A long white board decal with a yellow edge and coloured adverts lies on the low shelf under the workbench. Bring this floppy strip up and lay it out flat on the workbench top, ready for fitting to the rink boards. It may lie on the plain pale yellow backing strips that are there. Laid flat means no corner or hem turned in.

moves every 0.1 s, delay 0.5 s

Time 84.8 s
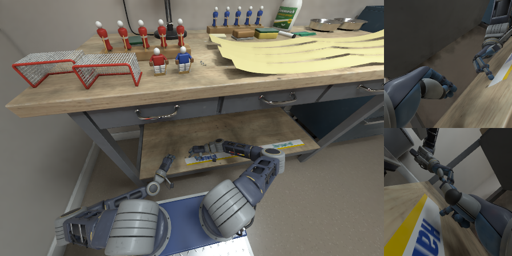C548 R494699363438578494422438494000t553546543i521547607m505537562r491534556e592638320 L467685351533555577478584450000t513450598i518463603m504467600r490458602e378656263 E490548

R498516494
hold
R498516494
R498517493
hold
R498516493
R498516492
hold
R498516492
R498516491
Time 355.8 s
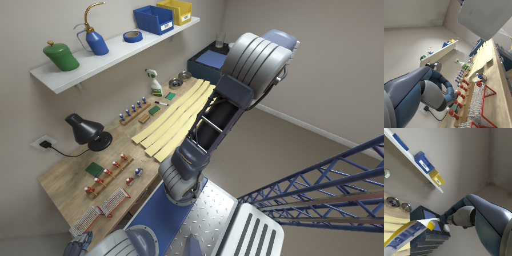C554 R569576416481582554473443578000t506540604i516534602m505539553r492536547e536533313 L399668241505576565487565425000t514466590i516458591m506462553r492464547e391570173 E445555

L493492524493515502500
L494492524493515502500
L495493521494513501500
L496494517495510501500
L497495512496508501500
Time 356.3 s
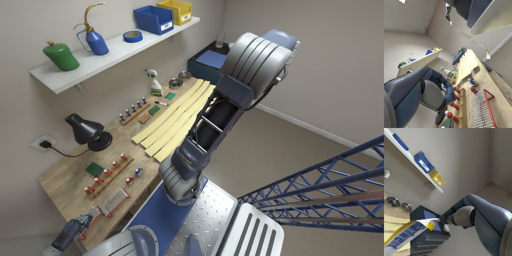C554 R569576416481582554473443578000t506540604i516534602m505539553r492536547e536533313 L395664255520585548460552424000t514466590i516458591m506462553r492464547e385560194 E445555

R501499499 L499496509497506501500
L500498504
hold
hold
hold
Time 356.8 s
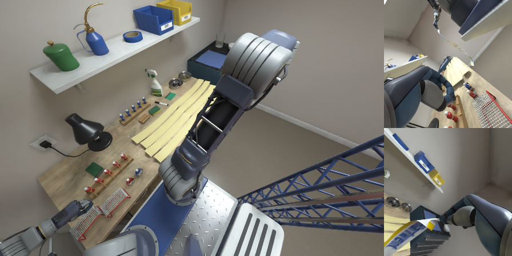C554 R569576416481582554473443578000t506540604i516534602m505539553r492536547e536533313 L393661264527590535444544430000t514466590i516458591m506462553r492464547e383555212 E445555

hold
hold
L501500499
hold
hold
L501499499
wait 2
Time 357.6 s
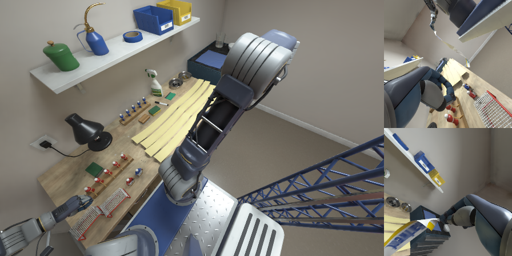C554 R569576416481582554473443578000t506540604i516534602m505539553r492536547e536533313 L393661266527591532441542431000t514466590i516458591m506462553r492464547e383554214 E445555

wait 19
R500494497501500500500
R499487495502501501500
R497479493503501501500
R496472492504501501500
R494465490505502501500e483488491
R493459488505502502500
R492457487505502502500
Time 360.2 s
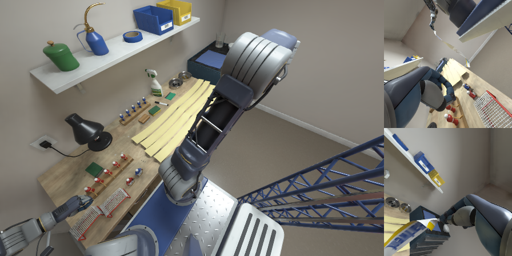C554 R568572415481581556474441577000t506540604i516534602m505539553r492536547e535532312 L393661266527591532441542431000t514466590i516458591m506462553r492464547e383554214 E445555

R494457487506502501500
R493457487506503501500
R493457487506503502500
R493457488506502502500
R493457488506502502500
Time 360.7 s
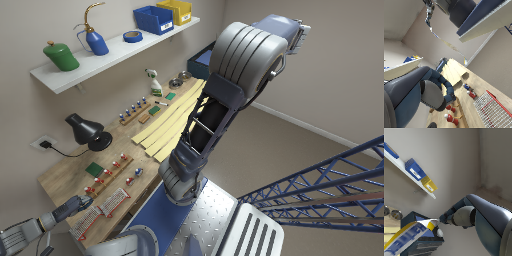C554 R565554411481576562477435573000t506540604i516534602m505539553r492536547e527526306 L393661266527591532441542431000t514466590i516458591m506462553r492464547e383554214 E445555

R493457487506502502500
R493457487506502502500
R493457487506502501500
R493458488506502501500
R493457488506503502500
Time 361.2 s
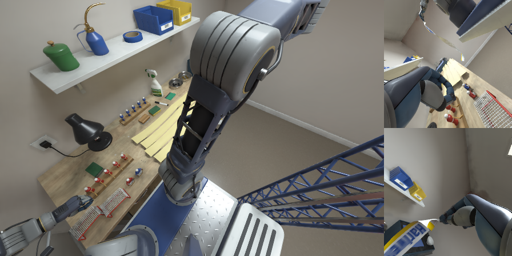C554 R560531405482568571482427566000t506540604i516534602m505539553r492536547e518521299 L393661266527591532441542431000t514466590i516458591m506462553r492464547e383554214 E445555

R493458488506503502500
R492457487506502502500
R493458487506502502500
R494463489505502501500
R496470491504502501500
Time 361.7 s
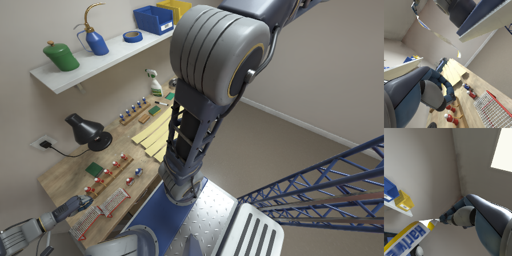C554 R556508399484560579487420558000t506540604i516534602m505539553r492536547e512519294 L393661266527591532441542431000t514466590i516458591m506462553r492464547e383554214 E445555

R498477493503501501500
R499483495503501501500
R500491497
hold
hold
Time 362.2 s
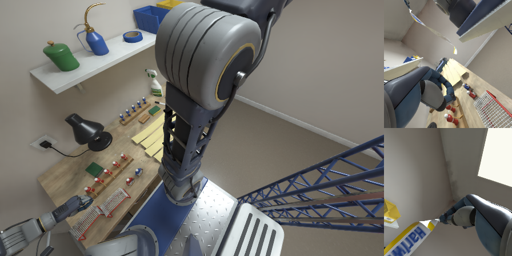C554 R551488394486552584491414551000t506540604i516534602m505539553r492536547e509518292 L393661266527591532441542431000t514466590i516458591m506462553r492464547e383554214 E445555

hold
hold
hold
hold
R502499498
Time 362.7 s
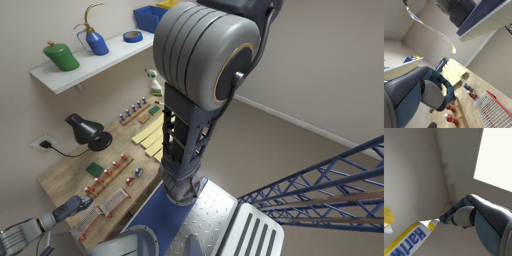C554 R551483392486550586492413549000t506540604i516534602m505539553r492536547e509518292 L393661266527591532441542431000t514466590i516458591m506462553r492464547e383554214 E445555

hold
hold
R502500499
hold
hold
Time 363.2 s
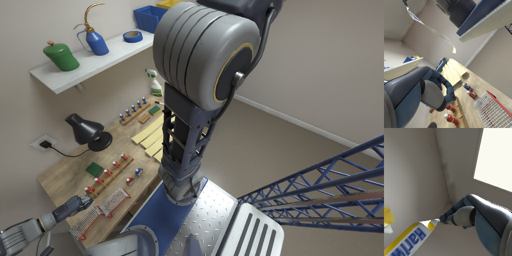C554 R551483392486550586492413549000t506540604i516534602m505539553r492536547e509518292 L393661266527591532441542431000t514466590i516458591m506462553r492464547e383554214 E445555

hold
hold
hold
hold
hold
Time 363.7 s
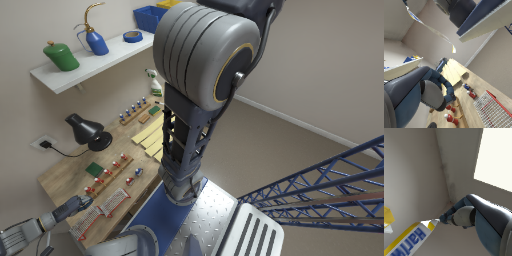C554 R551483392486550586492413549000t506540604i516534602m505539553r492536547e509518291 L393661266527591532441542431000t514466590i516458591m506462553r492464547e383554214 E445555

hold
hold
hold
hold
hold
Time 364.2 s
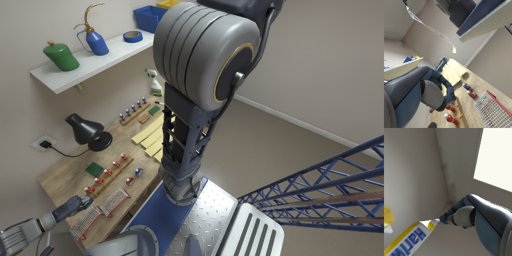C554 R551483392486550586492413549000t506540604i516534602m505539553r492536547e509518291 L393661266527591532441542431000t514466590i516458591m506462553r492464547e383554214 E445555

hold
hold
hold
hold
hold
hold
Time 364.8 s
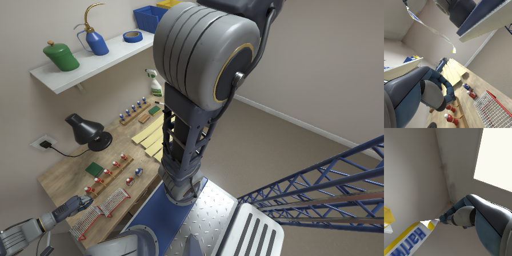C554 R551483392486550586492413549000t506540604i516534602m505539553r492536547e509518291 L393661266527591532441542431000t514466590i516458591m506462553r492464547e383554214 E445555

hold
hold
hold
hold
hold
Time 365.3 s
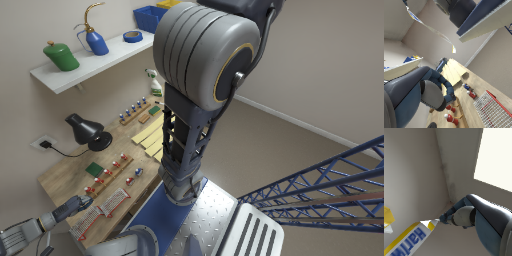C554 R551483392486550586492413549000t506540604i516534602m505539553r492536547e509518291 L393661266527591532441542431000t514466590i516458591m506462553r492464547e383554214 E445555

hold
hold
hold
hold
hold
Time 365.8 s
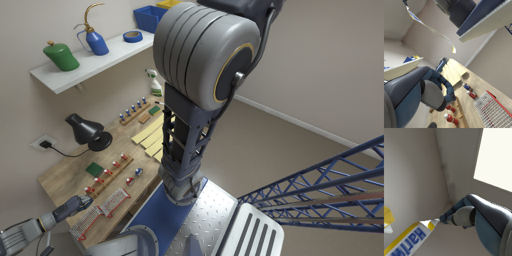C554 R551483392486550586492413549000t506540604i516534602m505539553r492536547e509518291 L393661266527591532441542431000t514466590i516458591m506462553r492464547e383554214 E445555

hold
R497498497500499500500
R491497496500497500500
R484496494501496501500
R479496493502494501500
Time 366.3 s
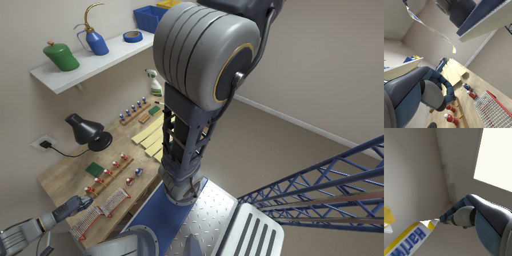C554 R551483392486550586492413549000t506540604i516534602m505539553r492536547e509518291 L393661266527591532441542431000t514466590i516458591m506462553r492464547e383554214 E445555

R473495491502493501500
R469494489502492501500
R466493488502491501500
R466493489502490501500
R466493489502490502500
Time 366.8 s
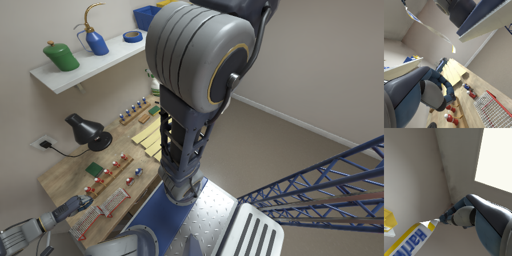C554 R544482390481548585490412547000t506540604i516534602m505539553r492536547e505517289 L393661266527591532441542431000t514466590i516458591m506462553r492464547e383554214 E445555

R467494489503491502500
R467494489503491501500
R466493489502491501500
R466493489502491501500
R466493488502491501500
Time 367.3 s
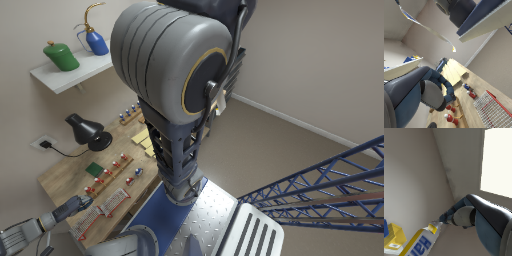C554 R525479385466544583484410541000t506540604i516534602m505539553r492536547e498516284 L393661266527591532441542431000t514466590i516458591m506462553r492464547e383554214 E445555

R467494489502491502500
R466493489503490502500
R466493489503490501500
R467493489502491501500e491501494
R472494491502493501500e491501495
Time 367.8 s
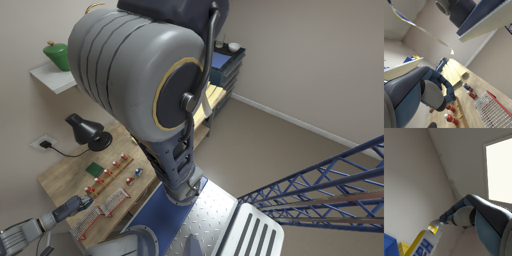C554 R505475380452540578480408534000t506540604i516534602m505539553r492536547e492516278 L393661266527591532441542431000t514466590i516458591m506462553r492464547e383554214 E445555

R477495492502494501500
R483496494501495501500
R488497495501496501500
R494498497
hold
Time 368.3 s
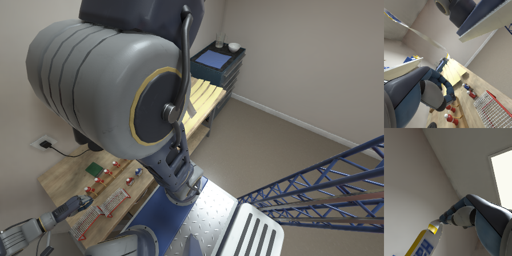C554 R486472375439535571477406527000t506540604i516534602m505539553r492536547e488517275 L393661266527591532441542431000t514466590i516458591m506462553r492464547e383554214 E445555

hold
hold
hold
hold
hold
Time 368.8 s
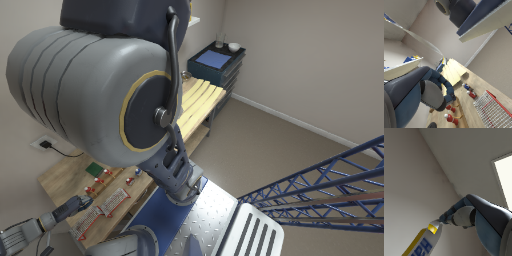C554 R479471373434534568476406524000t506540604i516534602m505539553r492536547e487517273 L393661266527591532441542431000t514466590i516458591m506462553r492464547e383554214 E445555

E507493
E528472
E556444
E574426
E571429
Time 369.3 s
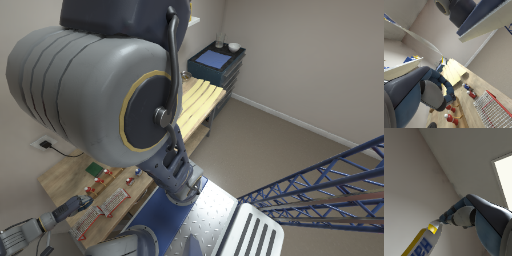C554 R480471373434534568476406524000t506540604i516534602m505539553r492536547e487517273 L393661266527591532441542431000t514466590i516458591m506462553r492464547e383554214 E445555

E548452
hold
hold
hold
hold
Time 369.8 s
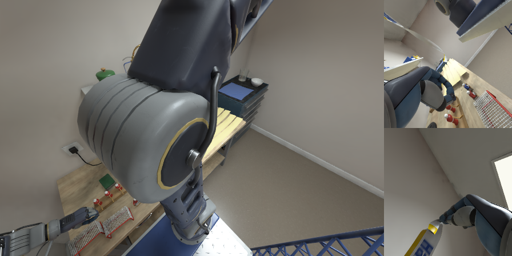C545 R498478372446534577480406527000t506540604i516534602m505539553r492536547e490524272 L396668280532591527431542441000t514466590i516458591m506462553r492464547e378562230 E460540

hold
hold
hold
hold
hold
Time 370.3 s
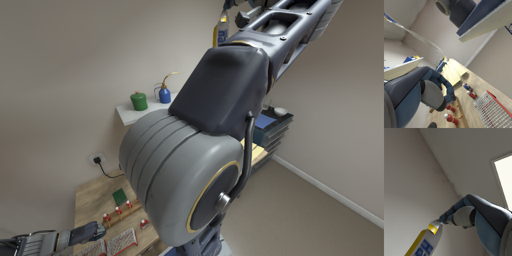C536 R525483365462534586486406531000t506540604i516534602m505539553r492536547e497529269 L407673294537591520421542455000t514466590i516458591m506462553r492464547e379566249 E465535

hold
hold
hold
hold
hold
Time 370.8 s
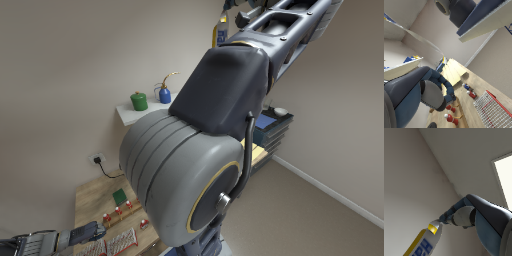C536 R525483365462534586486406531000t506540604i516534602m505539553r492536547e497529269 L407673295537591520421542455000t514466590i516458591m506462553r492464547e379566249 E465535

hold
hold
hold
hold
hold
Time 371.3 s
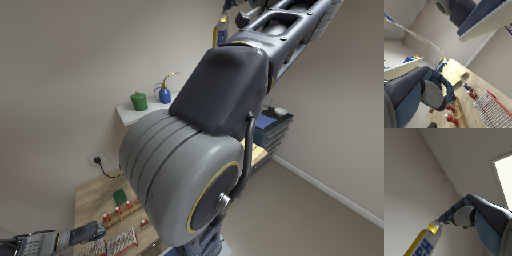C536 R525483365462534586486406531000t506540604i516534602m505539553r492536547e497529269 L407673295537591520421542455000t514466590i516458591m506462553r492464547e379566249 E465535

hold
hold
hold
hold
hold
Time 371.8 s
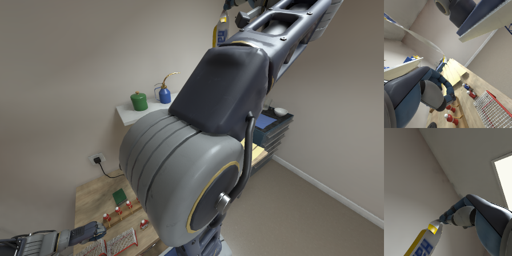C536 R525483365462534586486406531000t506540604i516534602m505539553r492536547e497529269 L407673295537591520421542455000t514466590i516458591m506462553r492464547e379566249 E465535

hold
hold
hold
hold
hold
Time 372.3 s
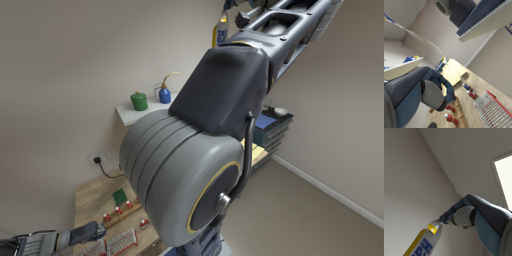C536 R525483365462534586486406531000t506540604i516534602m505539553r492536547e497529269 L407673295537591520421542455000t514466590i516458591m506462553r492464547e379566249 E465535

hold
hold
hold
hold
hold
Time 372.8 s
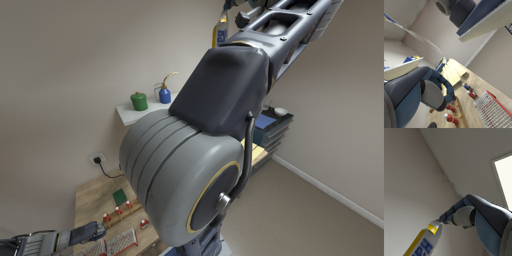C536 R525483365462534586486406531000t506540604i516534602m505539553r492536547e497529269 L407673295537591520421542455000t514466590i516458591m506462553r492464547e379566249 E465535

Lt503484490i503515489
Lt502491500i501507501m500504506
Lt501507512i499486514m499497530r500501502
Lt498531514i500464515m499471548r500501504
Lt497540510i503459509m497449544r500502507
Lt498536502i503469500m498455524r500502506
Lt500521498i502484497m503470505r500501504
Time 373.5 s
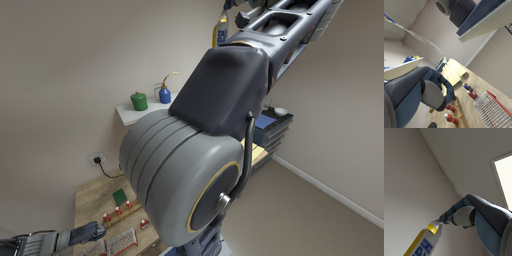C536 R525483365462534586486406531000t506540604i516533602m505539553r492536547e497529269 L407673295537591520421542455000t515466591i517459592m506463554r492464547e379566249 E465535

Li500492498m502487500r500500502
Lt500504499m502493499
hold
L503499501t500489501i500510500m500510499
L508499506501500499500i500512500m500512500
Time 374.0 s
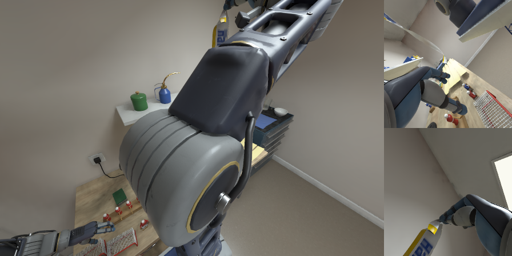C536 R525483365462534586486406531000t506540604i516533602m505539553r492536547e497529269 L407673295537591520421542455078t513507604i520416606m503417606r492466554e379566249 E465535

L515499513502500497500t500486501i500511500m500512500
L521500519502500496500t500489500i501509500m500512500e495510507
L526500525503500495500i500503500m500505500
L532499532504500494500t500497500i500503500m500503500
L537499536504500493500t500492500i500503500m500504500
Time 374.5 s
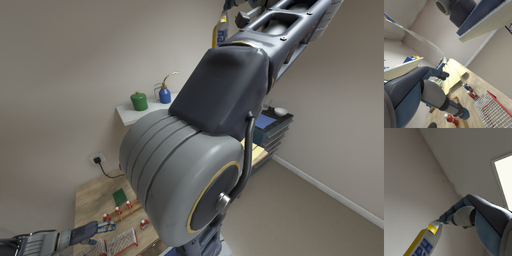C536 R525483365462534586486406531000t506540604i516533602m505539553r492536547e497529269 L408673296537590521421543456069t513502605i519421606m505419605r492466555e379566250 E465535

L538500537504500493500t501480497i499510499m500510498r500500498e492523520
L538500537505500493500t500497500i500502500m500502500r499500500
L538499537505499493500t499506500i500498500r500500501
L538499537505499493500r500500501
L537500537505500493500
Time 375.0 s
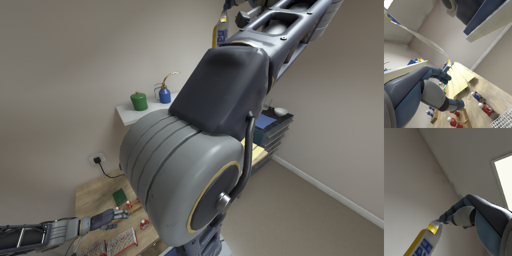C536 R525483365462534586486406531000t506540604i516533602m505539553r492536547e498529269 L423672311547585525426553458050t513491605i520429605m505428605r492466555e377573257 E465535

L537500537504500493500e499533526
L537500536504500493500
L535500534504499493500
L531500530504499494500
L524499523503500495500
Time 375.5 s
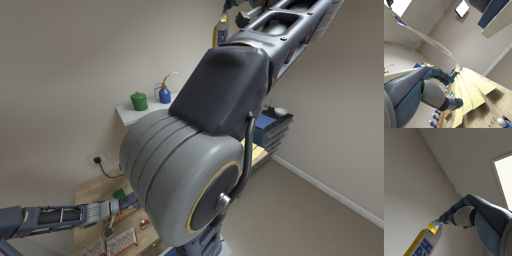C536 R525483365462534586486406531000t506540604i516533602m505539553r492536547e497529269 L444673331557576532434565463047t512490605i520430605m505431605r492466555e375588271 E465535

L517499517502500497500
L511499510502500498500
L506499504
hold
hold
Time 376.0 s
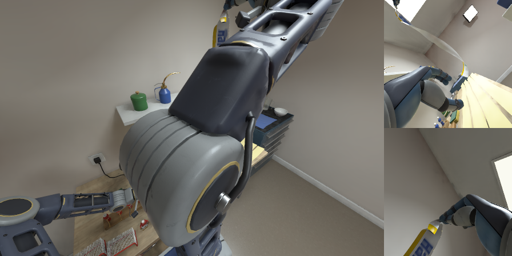C536 R525483365462534586486406531000t506540604i516533602m505539553r492536547e497529269 L462673348566566536442575467048t512491605i520430605m505430605r492466555e378603284 E465535

hold
hold
hold
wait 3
R500497498 L502498500501500498500
R498494496 L504498501502501495500
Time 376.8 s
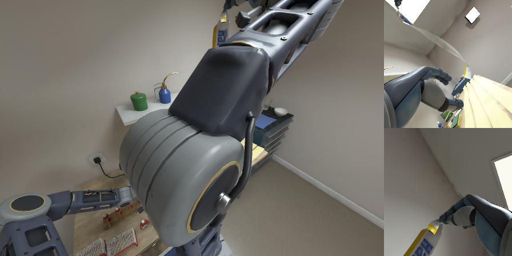C536 R525483365462534586486406531000t506540604i516533602m505539553r492536547e497529269 L464673351567564537444576469048t512491605i520430605m505430605r492466555e379605286 E465535

R495491495 L506497502504503493500
R494489494 L508496503505504490500
R492486492 L511494505506505487500
R491484491 L513493506508505485500e505532510
R490483491 L513493506508505484500e508534511
R490483491 L513494506508506484500e510533511
R490482491 L514493506508506485500
R491483491 L514494506508506485500
